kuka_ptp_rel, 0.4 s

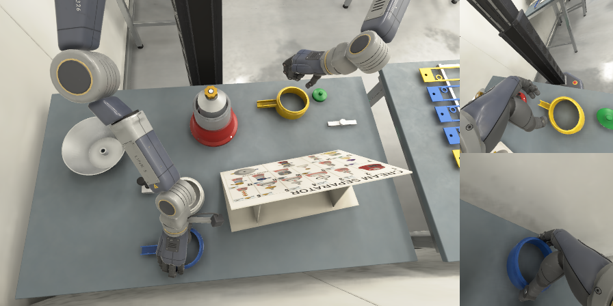R joints 22 52 -90 28 26 -36 75, 644 -290 30, 0 0 -100, 86 -51 0, 96, tips 15 -22 118, 21 108 123, 4 108 124, -13 106 122, -29 103 103. L joints 57 67 -113 92 100 -83 -114, 303 198 173, -1 0 -100, 86 50 -1, 50, tips 15 -15 125, 23 -79 126, 7 -79 125, -10 -40 66, -22 -39 60. Torso joints 744. Base. Camera 655 -171 791, -30 13 -94, 34 94 2

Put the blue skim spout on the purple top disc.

R: PTP_REL {A1 -0.15, A2 0.02, A3 0.06, A4 -0.24, A5 0.15, A6 0.10, A7 -0.13}
R: SET_thumb({thumb_x -0.1, thumb_y 17.8, thumb_z 4.4})
R: SET_index({index_x -0.6, index_y -13.2, index_z 3.2})
R: SET_middle({middle_x 0.0, middle_y -10.8, middle_z 1.8})
R: SET_ring({ring_x 0.0, ring_y -3.1, ring_z -0.1})
R: SET_little({little_x 0.8, little_y -2.7, little_z 0.7})
L: PTP_REL {A1 -0.09, A2 -0.01, A3 0.05, A4 -0.11, A5 0.04, A6 -0.04, A7 -0.02}
L: GRIP(49.5)
